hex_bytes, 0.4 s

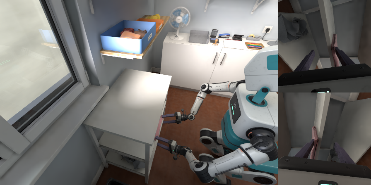R 218 1111 845, -97 24 9, 24 97 -2, 84. L 135 1112 613, -81 24 53, -20 -97 14, 85. Base. Camera 1545, -2 66 75, 100 2 0

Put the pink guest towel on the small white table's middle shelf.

80279182580080080057B81989685A800800800572800800800
